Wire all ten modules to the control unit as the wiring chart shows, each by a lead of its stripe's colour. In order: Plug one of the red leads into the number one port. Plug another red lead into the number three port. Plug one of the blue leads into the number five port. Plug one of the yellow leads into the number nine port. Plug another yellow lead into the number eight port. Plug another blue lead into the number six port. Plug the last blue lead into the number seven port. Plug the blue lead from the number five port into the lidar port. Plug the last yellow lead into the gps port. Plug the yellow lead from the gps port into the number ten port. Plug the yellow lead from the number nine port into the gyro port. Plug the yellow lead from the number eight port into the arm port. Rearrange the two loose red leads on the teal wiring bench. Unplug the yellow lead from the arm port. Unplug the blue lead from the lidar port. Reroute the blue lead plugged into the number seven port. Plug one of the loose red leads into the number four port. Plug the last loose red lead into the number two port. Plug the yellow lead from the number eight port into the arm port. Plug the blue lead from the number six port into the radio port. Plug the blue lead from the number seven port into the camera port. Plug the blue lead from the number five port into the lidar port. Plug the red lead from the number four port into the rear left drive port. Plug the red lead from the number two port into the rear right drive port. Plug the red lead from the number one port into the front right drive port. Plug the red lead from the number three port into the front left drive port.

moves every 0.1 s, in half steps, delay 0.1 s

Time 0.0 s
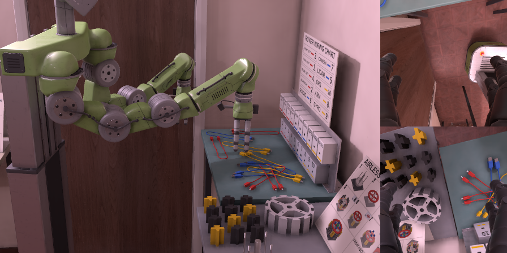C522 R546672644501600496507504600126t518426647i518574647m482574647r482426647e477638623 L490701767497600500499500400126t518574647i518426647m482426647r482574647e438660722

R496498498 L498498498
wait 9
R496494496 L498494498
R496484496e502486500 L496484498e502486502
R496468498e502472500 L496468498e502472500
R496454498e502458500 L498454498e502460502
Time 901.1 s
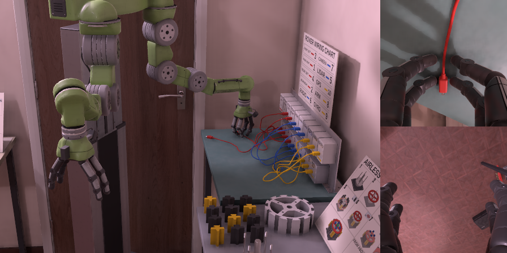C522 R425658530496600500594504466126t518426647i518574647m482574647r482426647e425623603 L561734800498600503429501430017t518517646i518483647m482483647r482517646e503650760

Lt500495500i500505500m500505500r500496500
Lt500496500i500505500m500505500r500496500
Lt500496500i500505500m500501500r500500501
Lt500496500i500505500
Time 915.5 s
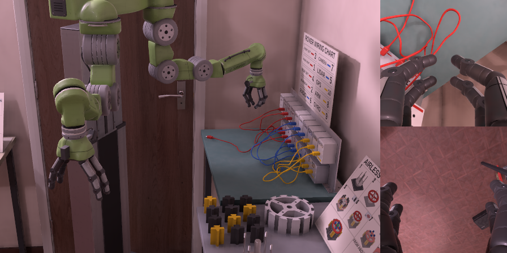C522 R425658530496600500594504466126t518426647i518574647m482574647r482426647e425623603 L573694799502600503412501548019t518517647i518482646m482482647r482518647e507637758

L464508501500462500500
L464506501498462500500
L462506501498462502500
L462506501500462502500
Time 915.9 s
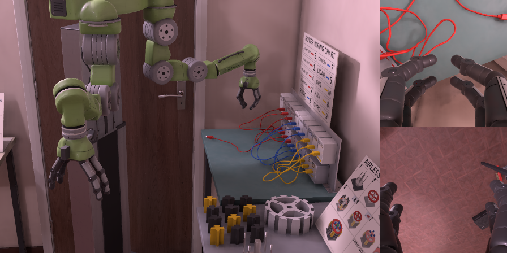C522 R425658530496600500594504466126t518426647i518574647m482574647r482426647e425623603 L566696798502600503403501525019t518517647i518482646m482482647r482518647e502638756

L462508501500462500500
L462508503500462500500
L464506503498462500500e476508492
L464506501498462500500
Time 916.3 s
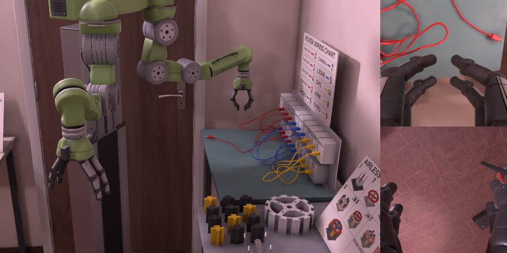C522 R425658530496600500594504466126t518426647i518574647m482574647r482426647e425623603 L556698797501600504400501493019t518517647i518482646m482482647r482518647e494639753

L462508499498462502500
R498498502 L464510499500462502500
L464516499500462500500
L464520497500462500500
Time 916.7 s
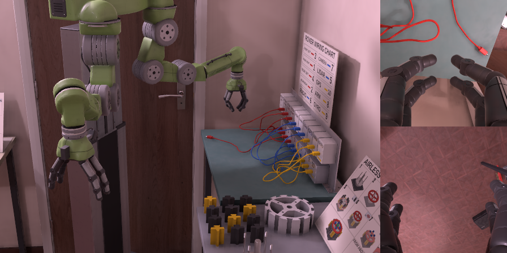C522 R425658530496600500594504466126t518426647i518574647m482574647r482426647e425623603 L548700795499600503406501465019t518517647i518482646m482482647r482518647e488640750

L464522497500462500500
L464526495500464500500
L466526493500464500500
L464526493500462502500
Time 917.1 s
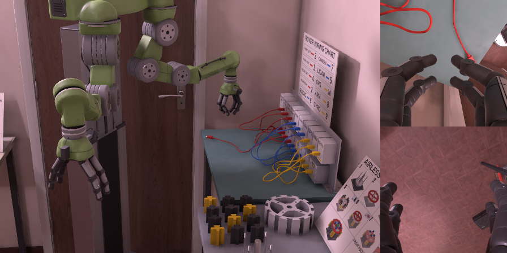C522 R425658530496600500594504466126t518426647i518574647m482574647r482426647e425623603 L541705792499600503420501441019t518517647i518482646m482482647r482518647e482641747

L466526493500462502500
L466528493500462500500
L466528493500462500500
L466528493500462500500
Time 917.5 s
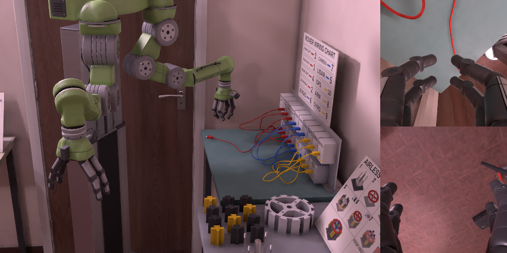C522 R425658530496600500594504466126t518426647i518574647m482574647r482426647e425623603 L534710789498600503440501420019t518517647i518482646m482482647r482518647e477642743

L464532493500462500500
L466536493500464500500
L474542494500472500500
L484544498500482500500
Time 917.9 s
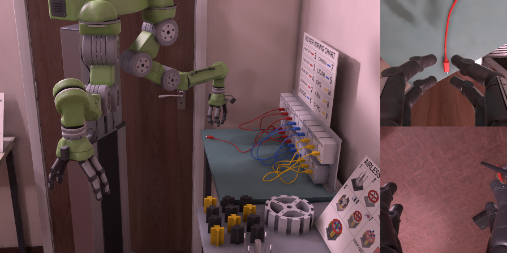C522 R425658530496600500594504466126t518426647i518574647m482574647r482426647e425623603 L528717786497600502463501407019t518517647i518482646m482482647r482518647e473644740

L492538502
L496530502500498500500
L500522502
L498518502
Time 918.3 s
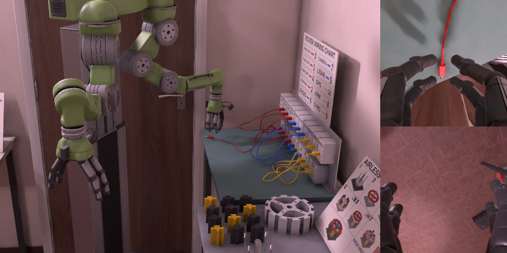C522 R425658530496600500594504466126t518426647i518574647m482574647r482426647e425623603 L526725786497600501469500405019t518517647i518482646m482482647r482518647e472646740

L500514502
L498512500
L500508500
L500504502
